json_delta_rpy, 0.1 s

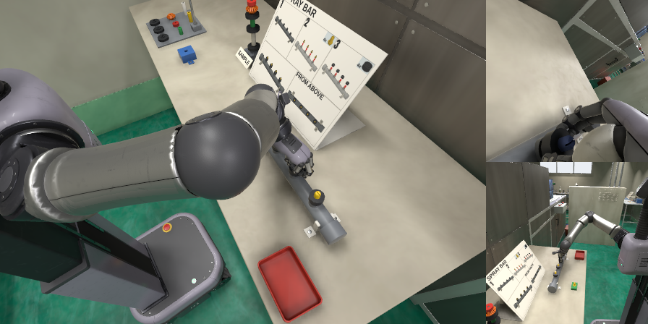R 493 -242 84, 0 0 -100, 26 -96 0, 26, tips 14 20 104, 20 58 105, 6 58 105, -8 36 47. Base. Camera 231 -479 629, 25 50 -83, 83 -55 -8

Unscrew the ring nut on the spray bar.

{"arm": {"position": {"x": 0.0, "y": 0.4, "z": 0.2}, "rotation": {"roll": 0.0, "pitch": 0.1, "yaw": 12.0}, "grip": 0.13}}
